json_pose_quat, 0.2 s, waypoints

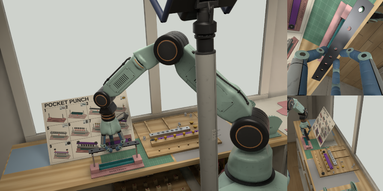R 422 349 113, 5 -4 -100, -98 20 -5, 28, tips 0 -27 147, 15 12 143, -15 12 144. Base. Camera -601 646 787, 84 -38 -38, -44 -90 -7
{"arm": {"position": [0.422, 0.349, 0.113], "rotation": [0.006, -0.631, 0.775, -0.028], "gripper": 0.028, "thumb": [0.000, -0.027, 0.147], "index": [0.015, 0.012, 0.143], "middle": [-0.015, 0.012, 0.144]}, "base": [0.000, 0.000, 0.000]}

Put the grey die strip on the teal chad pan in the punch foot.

{"arm": {"position": [0.422, 0.349, 0.112], "rotation": [0.006, -0.634, 0.773, -0.028], "gripper": 0.013, "thumb": [0.000, -0.016, 0.143], "index": [0.012, 0.006, 0.141], "middle": [-0.012, 0.007, 0.142]}}
